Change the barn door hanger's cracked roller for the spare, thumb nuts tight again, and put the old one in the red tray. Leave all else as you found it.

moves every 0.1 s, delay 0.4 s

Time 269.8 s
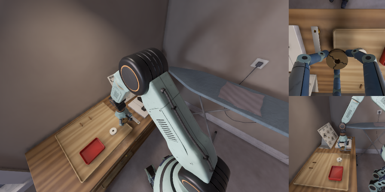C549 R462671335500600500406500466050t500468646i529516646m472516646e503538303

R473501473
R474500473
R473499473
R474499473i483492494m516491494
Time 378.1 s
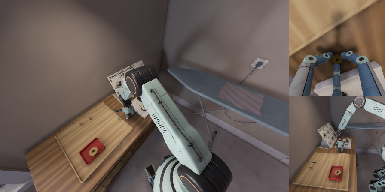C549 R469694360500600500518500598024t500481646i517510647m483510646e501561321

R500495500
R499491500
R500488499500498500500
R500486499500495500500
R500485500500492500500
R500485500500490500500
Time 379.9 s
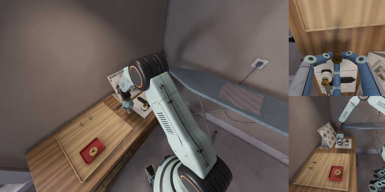C549 R470672361500600500471500596024t500480646i517509647m483510646e507546314

R519498514500483500500t500513495i483490491m514493493
R519499514500483499500t500513494i482489490m515492492
R519499514500483499500
R519499513500484500500i483489490
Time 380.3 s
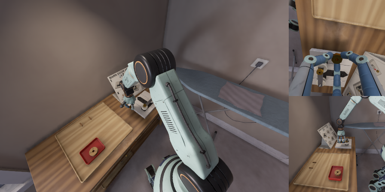C549 R476667365500600500449500586024t500480646i517509647m483510646e511543314

R520499513500483500500t500511495i484490491m513493493
R519499514500483500500t500510496i486491493m511494495
R519499514500483500500t500511495i484490491m513493493
R519500513500483500500t500513494i482489490m515492492
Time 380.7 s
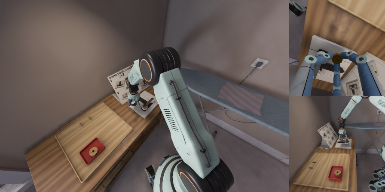C549 R483666370500600500432500573023t500481646i517510647m483510646e515543317

R519500513501484500500
R519499514501484500500
R518499514500484499500t500511495i485490492m512494494
R518500513500484499500t500512495i484490491m514493493
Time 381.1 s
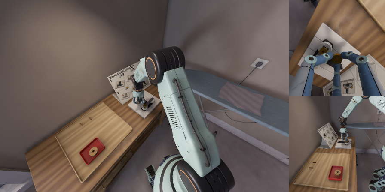C549 R493666377500600500414500550023t500480646i517510647m483510646e519543320

R518500513500484500500t500511495m512494494
R518499512500485500500t500509496i486491493m511495495
R517499512500485500500i487492493m510495495
R516499512501485500500t500510496i485491492m511494495
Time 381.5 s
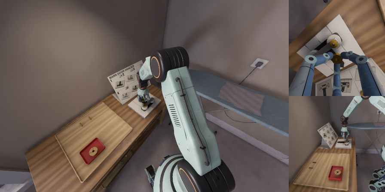C549 R501666383500600500404500528023t500481646i517510647m483510646e523545322

R516500511501486500500t500509496i487492493m510495496
R516500511500487500500
R515500510500487500500
R515501510500488499500
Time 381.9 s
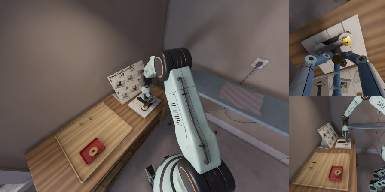C549 R508665388500600500400500505024t500480646i517510647m483510646e527546325

R513501509500489499500
R512502508500489500500
R510504507500491500500
R508507506500494500500
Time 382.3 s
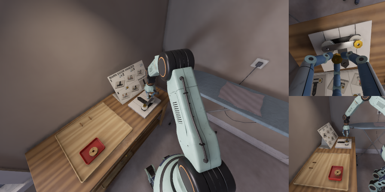C549 R515665393499600500401499484024t500480646i517510647m483510646e531548327

R504510503
R501510501
R500506500501500500500
hold
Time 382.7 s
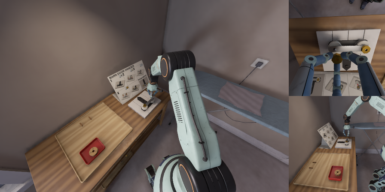C549 R521667397500600500405500468024t500480646i517510647m483510646e533550329

hold
hold
R500502500
R500504501
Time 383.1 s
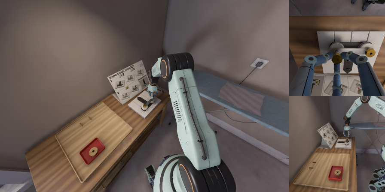C549 R522670397500600500406500466024t500480646i517510647m483510646e533553331

R500505501
R500505500
R500505500
R500506500
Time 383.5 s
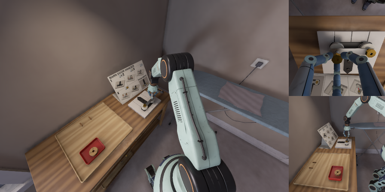C549 R522671397500600501406500466024t500480646i517510647m483510646e533553331

R500506500
R500505500
R500504500
hold
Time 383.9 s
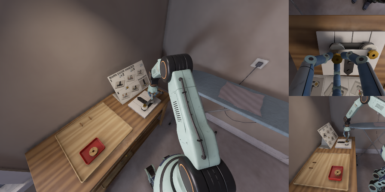C549 R522673398500600501406500466024t500480646i517510647m483510646e533554332

R500502500
hold
R500501500
R500501500
